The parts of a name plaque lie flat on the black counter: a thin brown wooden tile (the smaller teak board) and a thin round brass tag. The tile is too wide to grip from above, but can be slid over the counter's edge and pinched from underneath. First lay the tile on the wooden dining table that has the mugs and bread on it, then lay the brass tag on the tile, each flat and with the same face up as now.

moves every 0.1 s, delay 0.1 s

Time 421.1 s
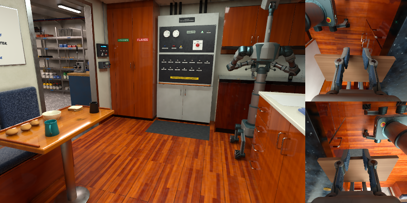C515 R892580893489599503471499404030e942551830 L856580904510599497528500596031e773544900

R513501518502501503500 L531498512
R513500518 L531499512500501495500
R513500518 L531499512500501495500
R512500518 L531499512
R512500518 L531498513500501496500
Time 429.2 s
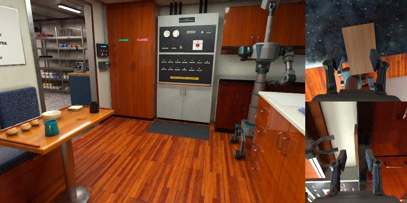C515 R900592883531500595500600500045e875566756 L902563930517594530587500451065e813512905

R491497527 L464504511497499501500
R492497530 L455505515496499501500
R496497527 L451506516496498502500
R501498523 L451506515496498502500
R505499520500500500500 L452506515496498502500
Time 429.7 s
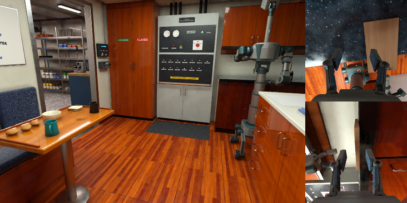C515 R898591898532500595500600500045e869572769 L879567938514596525589499454065e793516911

R506498519 L453506515496498502500e462500507
R505498515500500500460 L452506515496498502500
R502499507500500500460 L452506515496498502500
R500499500500500500460 L452506515497499502500
R499498498500500500473 L452505515497499502500
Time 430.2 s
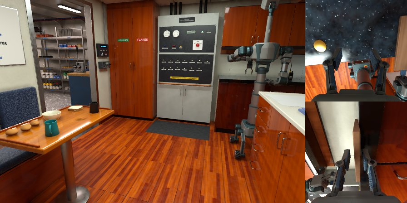C515 R900592905531500595500600500011e870574775 L854571946510598519590499457065e771516913

R500494498 L453505515496498502500
R500488499 L454506515496498503500
R500483499 L458506514497498502500
R500480499 L466504510498498502500
R500480499 L477502506498499501500
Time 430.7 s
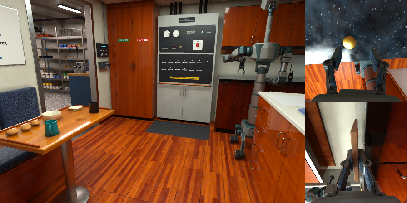C515 R900586905531501595500600499010e864573775 L831574954507599514592499460065e755516911

R500482499 L490499502
R501486499
hold
hold
hold
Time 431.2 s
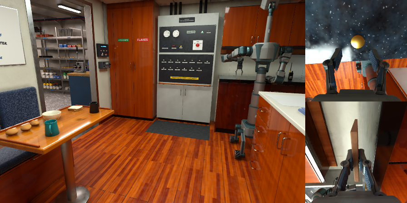C515 R900581905532501595500600499010e860572776 L828575955506599512592499460065e754516911

hold
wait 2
R502498498 L503499498
hold
L502498499
L501498499
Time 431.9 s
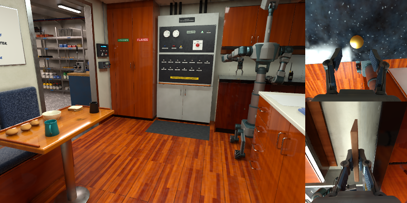C515 R900581904532501595500600499010e860572776 L829575955506599512592499460065e754516911

hold
hold
R504491498 L502508499498501502500
R509480496 L504522501495501503500
R511475495 L505528502494501503500
R511475495 L504525501495501502500
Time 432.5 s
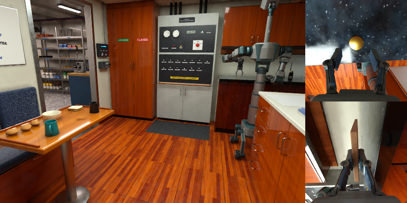C515 R903576904531501595500600499010e856571777 L830581956504600507591500459065e760520911

R508483496 L502520500497500502500
R503492498 L501517499
R501497499 L501511498
hold
L500501499500500499497
